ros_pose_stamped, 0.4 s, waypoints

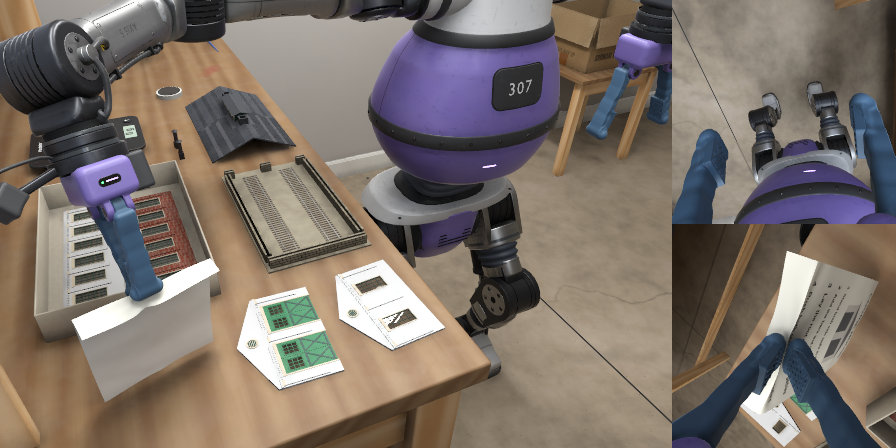R 496 -720 180, 43 13 -89, -85 -27 -45, 1. L 443 -42 197, 0 0 -100, 0 -100 0, 100. Camera 930 -698 533, -75 31 -59, 39 92 -1
right_pose: {position: {x: 0.4960, y: -0.7203, z: 0.1802}, orientation: {x: -0.785, y: 0.575, z: -0.138, w: 0.185}}
right_gripper: {position: 0.0012}
left_pose: {position: {x: 0.4433, y: -0.0419, z: 0.1973}, orientation: {x: 1.000, y: 0.000, z: 0.000, w: 0.000}}
left_gripper: {position: 0.1000}

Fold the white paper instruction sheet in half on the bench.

right_pose: {position: {x: 0.4966, y: -0.7275, z: 0.1859}, orientation: {x: -0.673, y: 0.676, z: -0.212, w: 0.210}}
right_gripper: {position: 0.0000}
